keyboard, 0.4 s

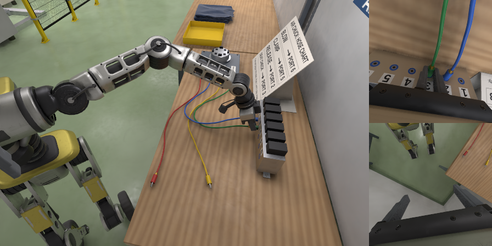R -318 273 118, 0 100 0, 85 0 53, 110. L 266 606 520, 42 91 -9, 20 0 98, 14. Base. Camera 665, -1 75 66, 100 1 0

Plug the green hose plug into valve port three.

L> d1 z14
